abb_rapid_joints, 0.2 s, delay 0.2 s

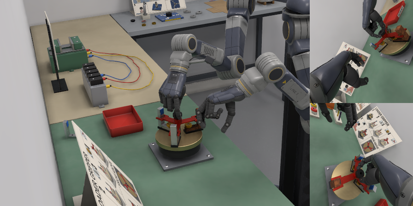R joints -51 53 22 71 -9 -85 -16, 516 171 1007, 0 0 -100, 70 71 0, 6, tips 1 32 125, 28 62 125, 7 44 70, -10 41 62, -22 40 56. L joints 75 37 -43 112 56 -86 -38, 469 360 1043, 33 13 -94, -83 51 -22, 46, tips 15 -16 124, 24 -77 125, 6 -77 125, -10 -40 66, -22 -39 60. Torso joints 622. Base. Camera 921 1373 1673, -24 -87 -44, -95 30 -8
T_ROB_R: MoveAbsJ [-50.8,53.0,21.8,71.0,-8.9,-84.8,-16.0], vmax, fine, tool0;
T_ROB_R: g_MoveTo 6.2;
T_ROB_R: Set_thumb [1.0,32.1,124.6];
T_ROB_R: Set_index [27.6,62.3,125.0];
T_ROB_R: Set_middle [6.7,44.5,69.7];
T_ROB_R: Set_ring [-9.5,41.0,62.3];
T_ROB_R: Set_little [-21.7,40.0,55.9];
T_ROB_L: MoveAbsJ [74.6,37.0,-43.4,112.1,55.7,-85.8,-38.3], vmax, fine, tool0;
T_ROB_L: g_MoveTo 45.7;
T_ROB_L: Set_thumb [15.0,-16.3,124.4];
T_ROB_L: Set_index [23.9,-77.2,125.2];
T_ROB_L: Set_middle [5.8,-76.8,125.3];
T_ROB_L: Set_ring [-9.9,-40.3,66.1];
T_ROB_L: Set_little [-21.5,-39.3,59.6];
Set_torso [621.7];
Set_base [0.0,0.0,0.0];

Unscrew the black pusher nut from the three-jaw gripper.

T_ROB_R: MoveAbsJ [-50.7,53.0,21.9,71.0,-8.9,-84.8,-16.1], vmax, fine, tool0;
T_ROB_R: g_MoveTo 8.5;
T_ROB_R: Set_thumb [-3.3,30.0,124.6];
T_ROB_R: Set_index [32.4,65.4,125.1];
T_ROB_R: Set_middle [6.7,44.5,69.4];
T_ROB_R: Set_ring [-9.5,41.0,62.4];
T_ROB_R: Set_little [-21.5,40.0,55.9];
T_ROB_L: g_MoveTo 45.9;
T_ROB_L: Set_thumb [15.0,-16.1,124.4];
T_ROB_L: Set_index [23.8,-77.0,125.3];
T_ROB_L: Set_middle [5.8,-76.4,124.9];
T_ROB_L: Set_ring [-9.9,-40.6,66.1];
T_ROB_L: Set_little [-21.0,-39.2,59.4];
Set_base [0.1,0.0,0.0];
